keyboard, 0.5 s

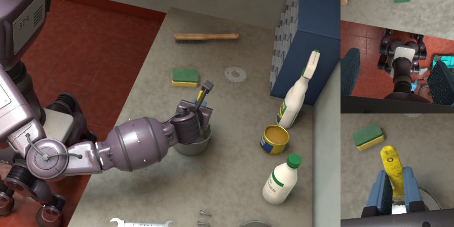R 157 826 746, 29 45 84, 95 0 -33, 18. L 63 581 1011, 0 100 0, -25 0 -97, 94. Camera 959, 7 76 65, 100 -9 0

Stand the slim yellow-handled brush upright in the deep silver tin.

R> d1 f11 w3 x18
